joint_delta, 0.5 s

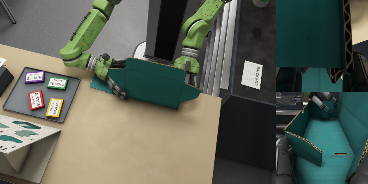R joints 16 3 42 30 116 -127 23, 493 -73 28, -2 97 -26, 100 3 4, 126, tips 18 -68 148, 18 88 137, -18 85 140, -18 -69 148. L joints -16 -39 48 92 -2 -59 -51, 534 127 57, 81 2 -59, -3 100 -1, 8, tips 18 14 143, 18 -10 140, -18 -5 137, -18 14 143. Torso joints 705. Base. Camera 965 70 841, -45 -11 -88, -27 96 2

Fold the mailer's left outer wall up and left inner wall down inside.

R500502500500501497499499t501501500i500493505m500491505r501512503 L504501501493511490496492t500492497i500509497m500506498r500487494 T499 B500500500
